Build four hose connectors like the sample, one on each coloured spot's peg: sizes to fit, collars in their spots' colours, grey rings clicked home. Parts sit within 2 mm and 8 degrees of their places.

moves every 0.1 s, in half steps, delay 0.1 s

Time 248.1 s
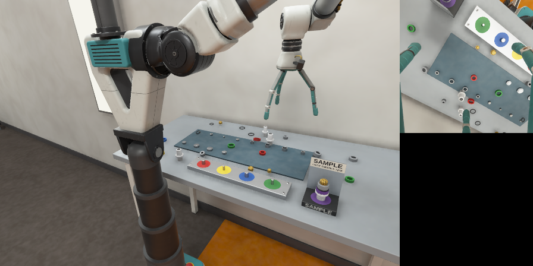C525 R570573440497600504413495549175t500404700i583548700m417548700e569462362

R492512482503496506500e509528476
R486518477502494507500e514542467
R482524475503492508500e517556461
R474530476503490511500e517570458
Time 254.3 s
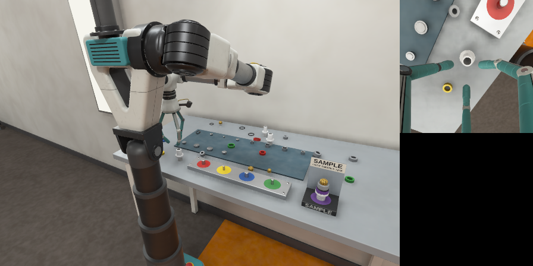C525 R467615477496600497444495417053t500467699i528516699m472516699e552548461

hold
R501504499t500505500i496498500m504498500
R503510497
R506518497t500505500i496498500m504498500
R508524494t500504499i496497499m505497499
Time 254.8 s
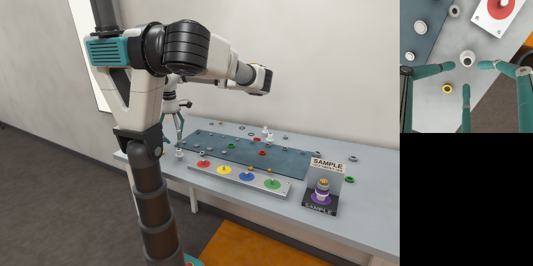C525 R468615477496600497444495417046t500471699i525515699m475515699e552549461

R511532494t500509498i488493497m512493497
R511540494t500502500i498498500m502499500
R510546495t500497501i503502501m496502501
R507548495
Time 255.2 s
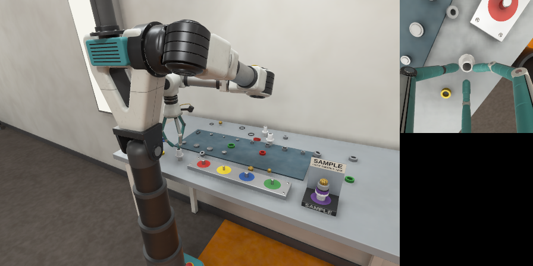C525 R469621476496600497444495417032t500476699i519511698m481511698e553550459

R506542497i503502501m497502501
R504536498
R501524499
R500518497
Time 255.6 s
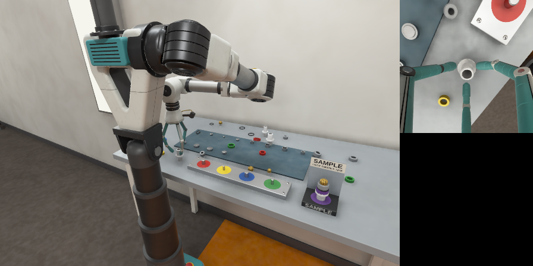C525 R470627476496600497444495417042t500473699i524514700m476514700e553553457

hold
hold
hold
hold
R504500496t500501500i498499500m502499500
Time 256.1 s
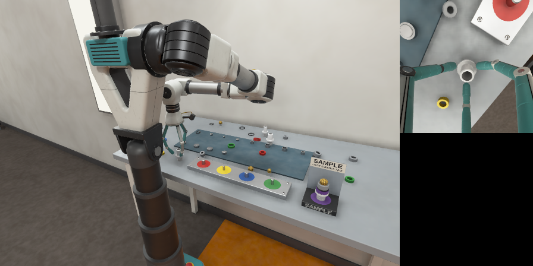C525 R470629476496600497444495417042t500473699i524514700m476514700e553554456

Rt500506499i491495498m509495498
R504500496t500502500i498499500m502499500
Ri499500500m501499500
Rt500509498i489493497m511493497
Rt500502500i499499500m501499500
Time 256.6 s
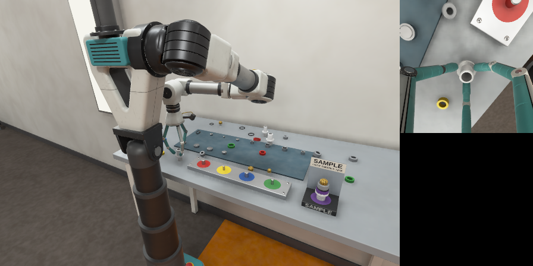C525 R470629476496600497444495417034t500476699i519511699m480511699e553554456

Rt500503499i496497499m504498499
Rt500501500i497499500m503499500
Rt500513496i483490494m517490494
Rt500523492i471484487m529484487
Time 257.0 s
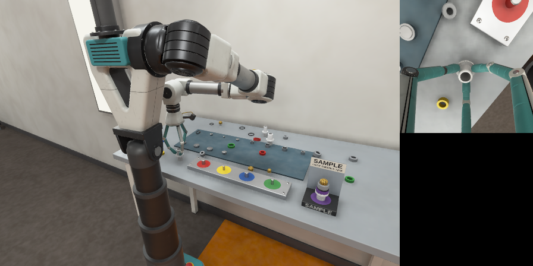C525 R470629476496600497444495417023t500480698i515508698m485508698e553554456

Rt500526490i468482484m532482484
hold
Ri470481484
Ri470480484m531481484
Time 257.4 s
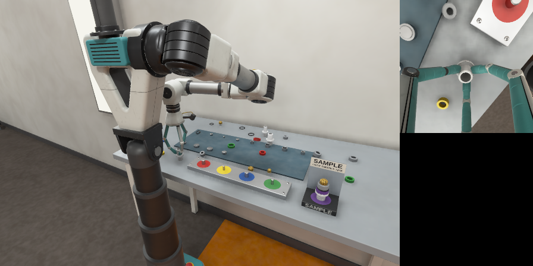C525 R470629476496600497444495417018t500483697i512508698m488508698e553554456

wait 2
R501492496
R501482496
R501464496
R504450496
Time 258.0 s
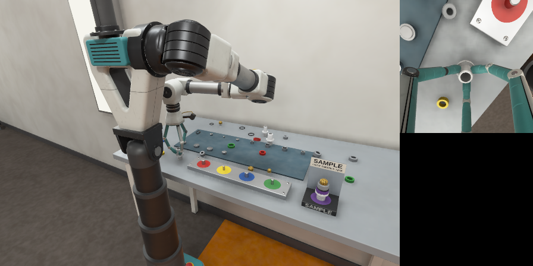C525 R470628476496600497444495417018t500483697i512508698m488508698e554554456

R511434491
R525428482e521458503
R551442465
R573464450t500523492i470479484
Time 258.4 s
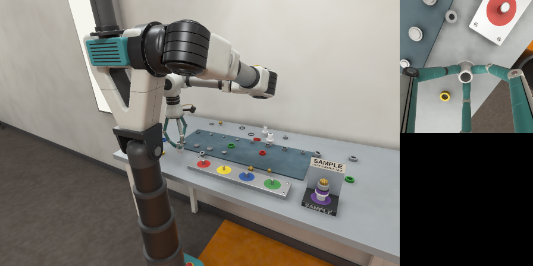C525 R471619475496600497444495417018t500483697i512508698m488508698e555550457

R591484437
R595494429
R591498431
R584502436
